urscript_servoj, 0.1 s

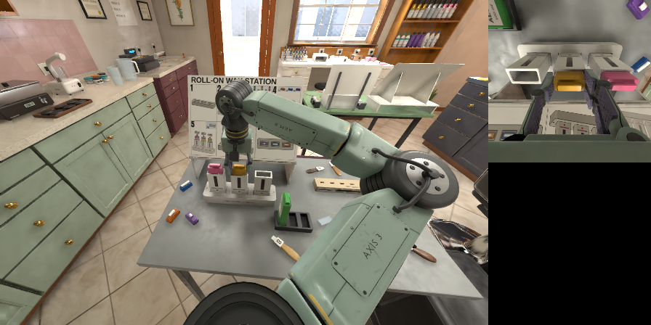R joints 59 105 -69 116 -74 98 -114, 657 15 162, 14 -2 -99, 9 100 0, 49. Torso joints 618. Base. Camera 241 0 537, 76 0 -65, 0 -100 0
servoj([1.0250, 1.8379, -1.2076, 2.0292, -1.2990, 1.7116, -1.9812])
rq_move(150)
set_torso([0.618])
set_base([0.000, 0.000, 0.0000])

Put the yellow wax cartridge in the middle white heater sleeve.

servoj([1.0252, 1.8282, -1.2219, 2.0371, -1.3118, 1.7021, -1.9789])
rq_move(170)
